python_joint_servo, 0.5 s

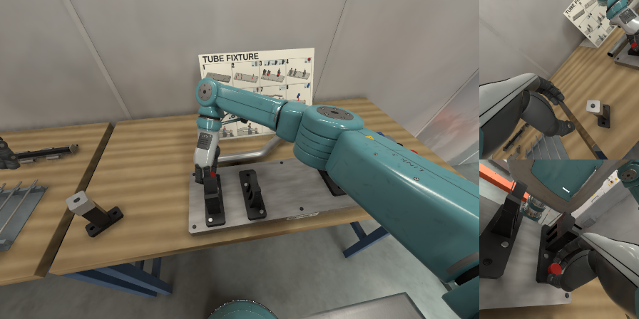R joints 87 -2 -83 44 112 -97 -105, 483 15 912, 1 0 -100, -88 47 -1, 20, tips 15 29 124, 22 64 125, 5 64 124. L joints 143 93 -108 131 88 -79 30, 397 360 1098, 0 0 -100, -98 17 0, 47, tips 15 -16 125, 24 -77 126, 6 -78 125. Torso joints 284. Base. Camera 155 -13 1337, 66 -11 -75, -17 -99 0
right.servo_j([1.521, -0.039, -1.441, 0.770, 1.953, -1.699, -1.830])
right.gripper.move(0.020)
right.move_thumb(0.015, 0.029, 0.124)
right.move_index(0.022, 0.064, 0.125)
right.move_middle(0.005, 0.064, 0.124)
left.servo_j([2.499, 1.627, -1.885, 2.291, 1.534, -1.380, 0.522])
left.gripper.move(0.047)
left.move_thumb(0.015, -0.016, 0.125)
left.move_index(0.024, -0.077, 0.126)
left.move_middle(0.006, -0.078, 0.125)
torso.move(0.284)
base.move(0.000, 0.000, 0.000)

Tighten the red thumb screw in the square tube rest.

right.servo_j([1.486, 0.362, -1.475, 1.472, 1.737, -1.043, -0.702])
right.gripper.move(0.004)
right.move_thumb(0.018, 0.048, 0.118)
right.move_index(0.021, 0.052, 0.121)
right.move_middle(0.004, 0.059, 0.123)
left.servo_j([2.499, 1.628, -1.885, 2.290, 1.535, -1.380, 0.520])
left.move_thumb(0.015, -0.015, 0.125)
